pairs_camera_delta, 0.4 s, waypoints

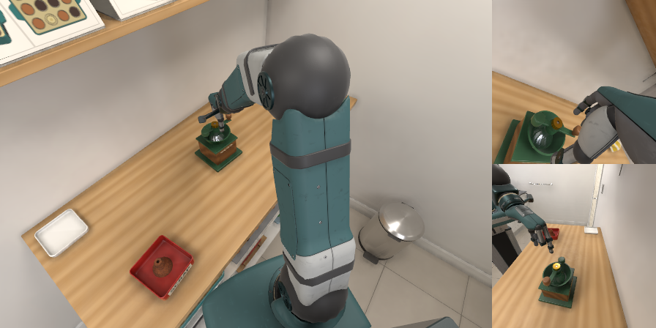R -97 -157 837, -6 48 87, -34 -83 44, 49, tips 15 3 125, 15 91 126, 7 43 74. Camera 803, 0 -62 -78

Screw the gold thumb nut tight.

position x=+27 y=+40 z=-62 rotation rx=+11.6 ry=-3.5 rz=+2.8 grip=+20 thumb thumb_x=+1 thumb_y=-15 thumb_z=-2 index index_x=+1 index_y=+14 index_z=-2 middle middle_x=+0 middle_y=+0 middle_z=-1
